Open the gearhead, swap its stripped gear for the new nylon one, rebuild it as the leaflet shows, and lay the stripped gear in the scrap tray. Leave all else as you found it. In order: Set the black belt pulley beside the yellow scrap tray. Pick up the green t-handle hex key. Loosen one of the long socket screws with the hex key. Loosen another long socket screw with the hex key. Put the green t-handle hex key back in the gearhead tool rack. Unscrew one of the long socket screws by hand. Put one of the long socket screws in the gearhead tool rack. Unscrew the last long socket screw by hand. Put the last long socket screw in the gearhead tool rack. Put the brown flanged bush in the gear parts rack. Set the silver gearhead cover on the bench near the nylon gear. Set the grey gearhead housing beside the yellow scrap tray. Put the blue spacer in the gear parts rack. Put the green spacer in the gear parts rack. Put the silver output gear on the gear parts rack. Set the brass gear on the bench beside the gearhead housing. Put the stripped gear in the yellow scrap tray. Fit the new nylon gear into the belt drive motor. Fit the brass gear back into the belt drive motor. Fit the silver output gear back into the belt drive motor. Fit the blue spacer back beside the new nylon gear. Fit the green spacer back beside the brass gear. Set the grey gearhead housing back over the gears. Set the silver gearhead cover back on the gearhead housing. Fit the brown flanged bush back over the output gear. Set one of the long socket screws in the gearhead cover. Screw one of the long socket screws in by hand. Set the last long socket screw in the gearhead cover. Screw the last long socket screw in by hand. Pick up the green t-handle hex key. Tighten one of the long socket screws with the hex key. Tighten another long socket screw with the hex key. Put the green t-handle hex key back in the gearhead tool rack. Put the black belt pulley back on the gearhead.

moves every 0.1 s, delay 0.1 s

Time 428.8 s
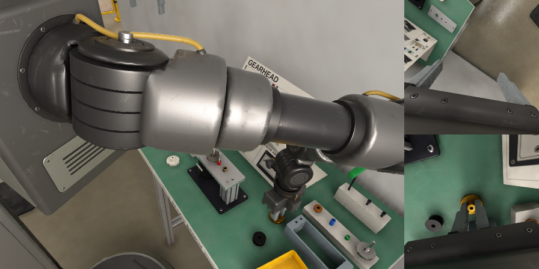C543 R556683355500600500585500553014e571568316 L458579481500600500417500556110e399505466

hold
hold
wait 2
R500500500500500500516
hold
hold
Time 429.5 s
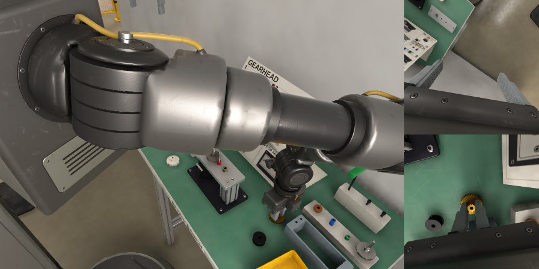C543 R556683355500600500585500553020e571568316 L458579481500600500417500556110e399505466

hold
hold
hold
R500494500
R500488500
R500482500
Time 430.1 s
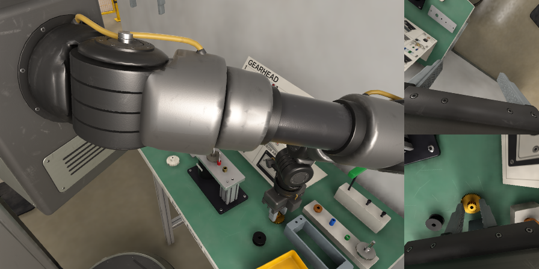C543 R556682355500600500585500553030e571567316 L458579481500600500417500556110e399505466

R499478499
R500473500
R500469499
R499460500
R499453501
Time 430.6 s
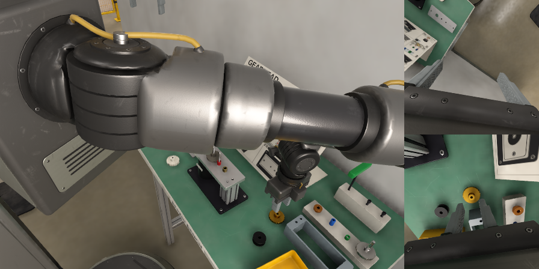C543 R556669355500600500585500552030e572561312 L458579481500600500417500556110e399505466

R496450503
R491452504e502474498
R483458511e502477510
R475466520e501482526
R467477527e499489540
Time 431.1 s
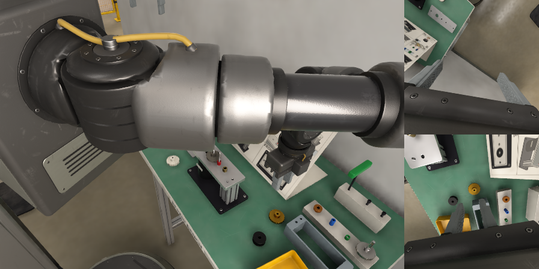C543 R551646358501600501585499552030e574548309 L458579481500600500417500556110e399505466

R461487531e497494551
R458494532e493498556
R457496533e489500559
R457496532e486499558
R457497531
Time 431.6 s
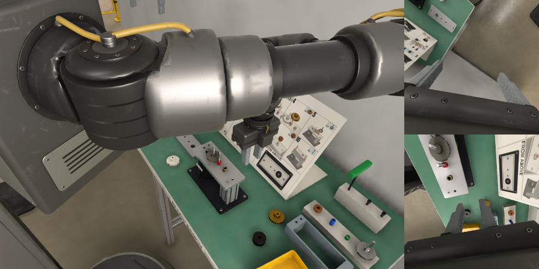C543 R532640374501600500585499553030e571545333 L458579481500600500417500556110e399504466

R459496531
R461497530
R467500525
R475504519
R484512511
